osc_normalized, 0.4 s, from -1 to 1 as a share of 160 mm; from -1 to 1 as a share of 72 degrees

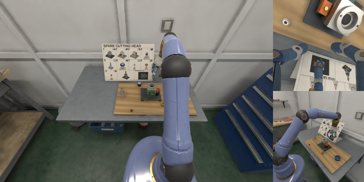R 606 -24 149, 0 17 -99, 11 98 16, 51, tips 0 -30 147, 30 17 146, -31 18 147. Base. Camera 19 147 647, 66 -3 -75, -5 -100 0

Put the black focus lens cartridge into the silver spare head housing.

[0.120, 0.477, -0.352, -0.092, 0.010, -0.021, 0.35, 0.000, 0.000, 0.000, -0.012, -0.007, 0.000, 0.015, -0.010, -0.001, 0.000, 0.000, 0.000]
